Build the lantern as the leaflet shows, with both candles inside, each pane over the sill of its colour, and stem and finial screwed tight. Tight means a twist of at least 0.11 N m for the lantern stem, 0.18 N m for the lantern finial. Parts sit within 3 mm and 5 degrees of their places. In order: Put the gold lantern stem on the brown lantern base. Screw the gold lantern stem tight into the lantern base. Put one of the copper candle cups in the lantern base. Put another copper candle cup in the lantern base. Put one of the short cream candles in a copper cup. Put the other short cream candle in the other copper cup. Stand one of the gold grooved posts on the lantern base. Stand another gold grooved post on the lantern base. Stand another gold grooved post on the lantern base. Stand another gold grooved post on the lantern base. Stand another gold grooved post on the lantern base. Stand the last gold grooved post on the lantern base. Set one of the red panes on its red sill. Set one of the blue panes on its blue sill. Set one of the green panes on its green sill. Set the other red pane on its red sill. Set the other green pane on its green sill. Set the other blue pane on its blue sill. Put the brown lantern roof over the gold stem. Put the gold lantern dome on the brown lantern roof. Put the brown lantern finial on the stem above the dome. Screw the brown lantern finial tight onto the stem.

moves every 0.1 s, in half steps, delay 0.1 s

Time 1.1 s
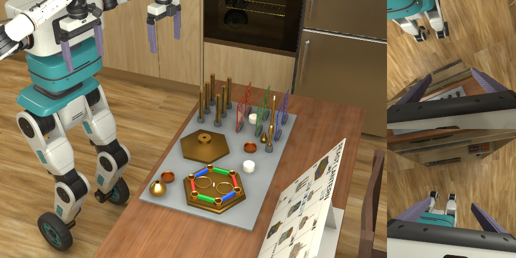C538 R407731637504600504443506418128e361676575 L472735683500600501560499580128e488694748

hold
R500494500 L500494500
R500480500e500482500 L500480500e500482500
R500464500e500464500 L500464500e500464500
R500456500e500456500 L500456500e500456500
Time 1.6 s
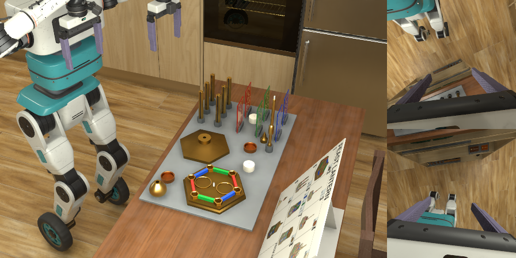C538 R407727637504600504443506418128e361675575 L473732683500600501560499580128e488692748

R500460500e500458500 L500460500e500458500
R500468500e502464499 L500468500e501464502
hold
R500498500
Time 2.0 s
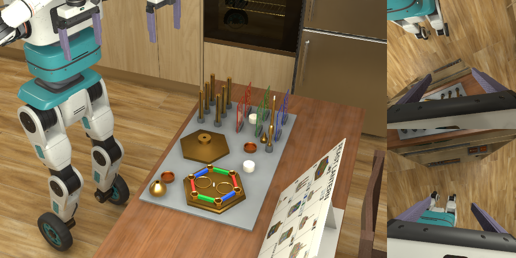C538 R407719637504600504443506418128e361666575 L472724683500600501560499580128e488683748

L500500500
hold
hold
hold
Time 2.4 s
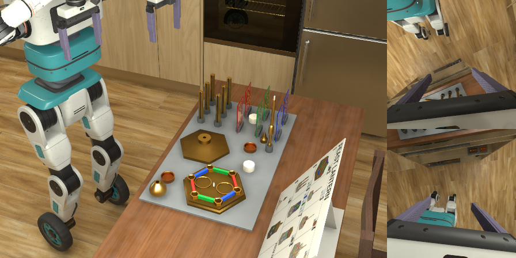C538 R407720637504600504443506418128e361665575 L472724683500600501560499580128e488683748

B501500497
B503500490
B506500481
B509500474
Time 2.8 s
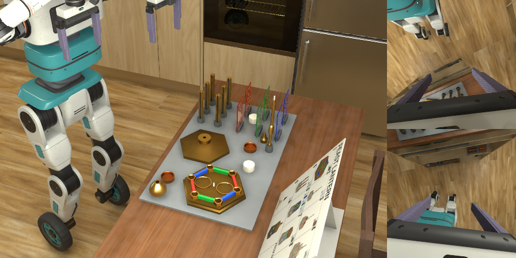C538 R407720636505600504441506419128e360665574 L473724681500600501562499579128e489683746

L500500497 B511500467
B513499459
L499500498 B516499452
R499500498 B518499446
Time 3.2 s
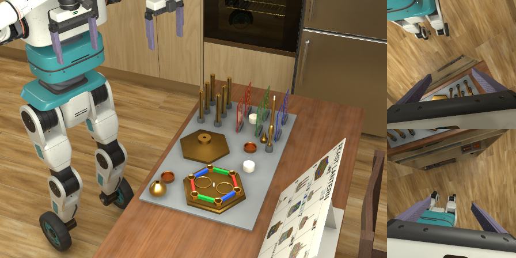C538 R404720628505600503432506427128e352665573 L474724665500600501570499571128e497683730

B519499441
B521499436
R497500500 L499500498 B522499431
B524498427
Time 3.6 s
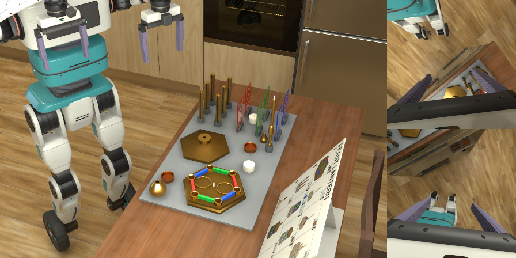C538 R397720616506600503420506441128e336665571 L473724639500600501582499557128e507683700

B525498424
B525498421
B526498420
B527498419
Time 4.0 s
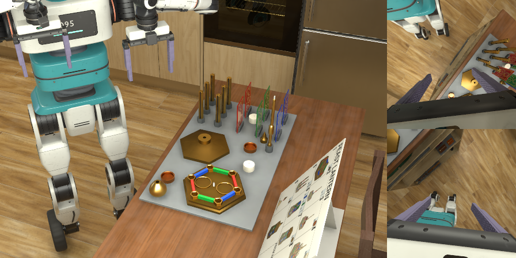C538 R384720603506600501408506461128e315665574 L464724607501600501593499536128e512683659

B527498418
B526498419
B525498420
B525498422
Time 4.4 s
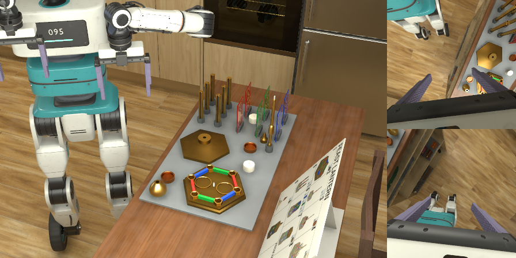C538 R369720592506600500401506485128e294665582 L447724577501600501599499512128e506683616

B524498425
B523499429
B522499433
B520499438
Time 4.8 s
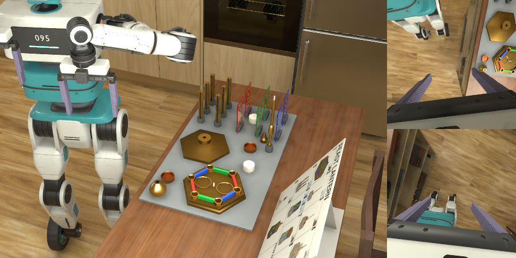C538 R353720587506600498401506508128e278665594 L426724554501600501599499489128e491683578

B518499443
B517499449
B515499456
L503500500 B512500463
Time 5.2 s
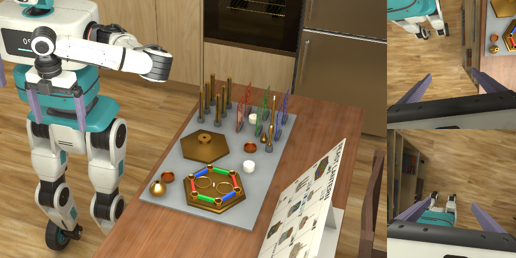C538 R340720585506600497403506525128e267665605 L406724540501600501596499472128e474683551

B510500470
R503498500 B507500477
B505500485
L501500502 B502500493
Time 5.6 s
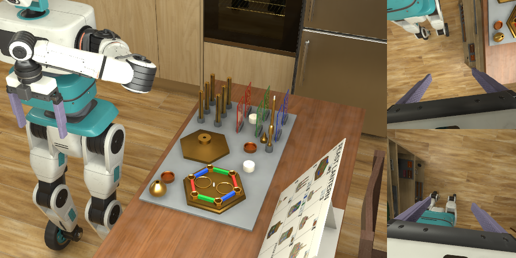C538 R334720585505600497406506533128e262665612 L396724535501600501593499464128e464683539

B502500502
B504500511
B507500520
R500502497 B511500528
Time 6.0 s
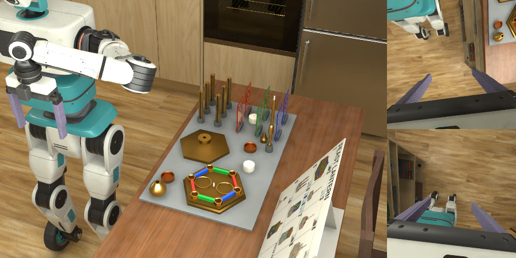C538 R334719584505600497406506532128e262665611 L397724534501600500594499465128e463683538

L502500499 B514501537
R502500499 B517501545
B520501553
R502500499 B523501559
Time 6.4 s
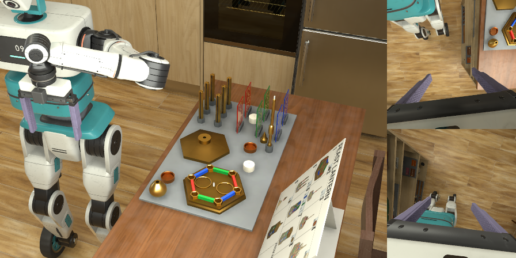C538 R340720572506600498402506520128e264665592 L409724531501600500597499477128e473683542

B525501565
B527502570
L503500500 B528502574
B529502577
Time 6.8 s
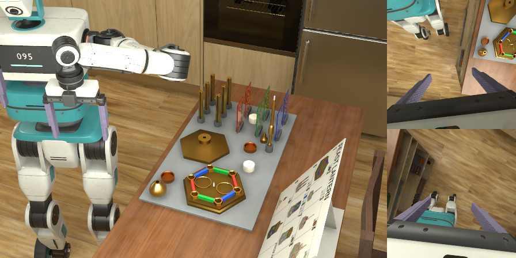C538 R352720554506600499400506499128e273665560 L427724528501600501600499498128e487683552

B529502579
B530502580
B530502580
B530502578
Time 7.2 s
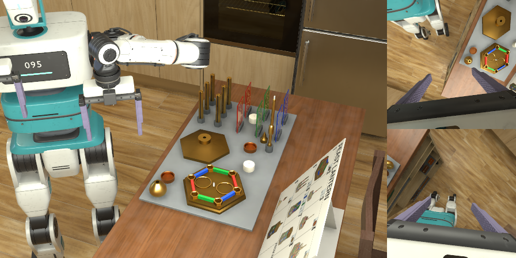C538 R370720537506600500403506475128e292665524 L450724531501600501598499522128e502683568

B528502575
B527502571
B525502567
B523502562
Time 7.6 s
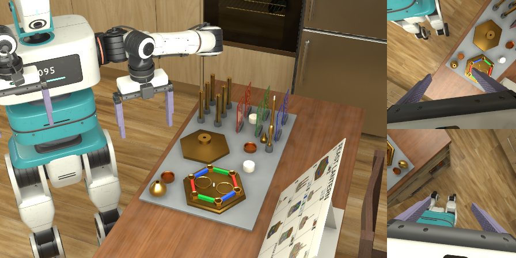C538 R390720526506600502412506454128e318665495 L469724537501600501590499544128e512683586

B521501555
B518501548
L499500498 B515500540
B512500532
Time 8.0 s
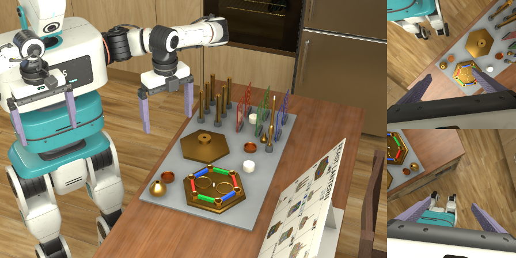C538 R406720521505600503420506440128e341665477 L482724545500600501582499558128e516683601

L497500500 B509500523
B505500514
R497500500
B500500501
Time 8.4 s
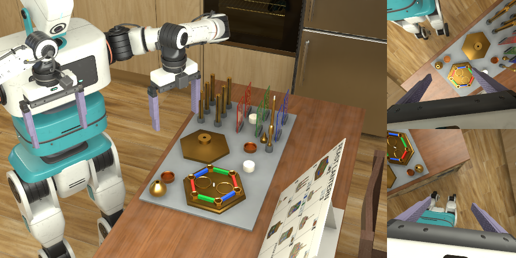C538 R412720520505600503424506435128e352665471 L487724548500600501578499563128e518683607

B501500502
L502500499 B502500504
B502500505
B503500507
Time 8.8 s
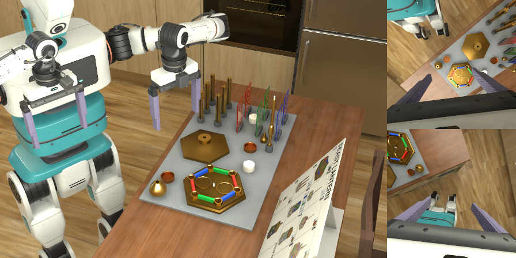C538 R413720519505600503425506435128e353665470 L487724549500600501578499563128e518683608

B503500509
B504500510
B504500510
B505500512
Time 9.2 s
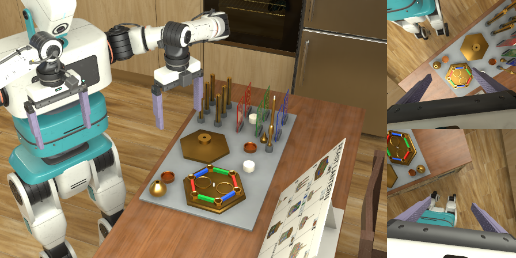C538 R415720519505600503426506432128e357665468 L489724550500600501576499565128e518683610

B505500513
B505500514
B505500515
B506500515
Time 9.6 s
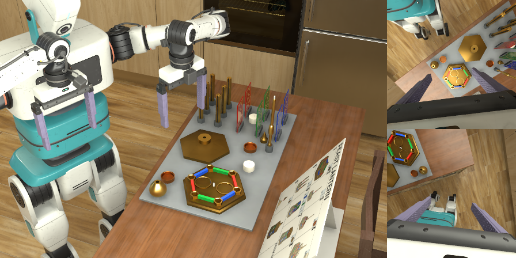C538 R419720518505600503429506430128e363665466 L492724552500600501573499568128e518683614

B506500516
B506500517
B507500517
B507501517
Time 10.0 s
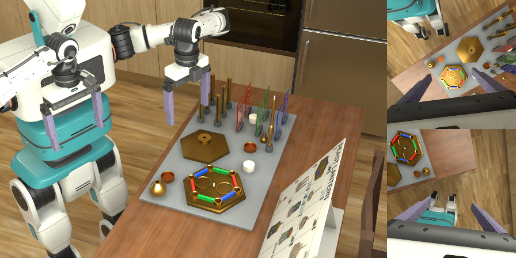C538 R424720518505600504432506426128e370665463 L495724556500600501570499571128e518683618

B507501517
B506500517
B506500517
B506500517
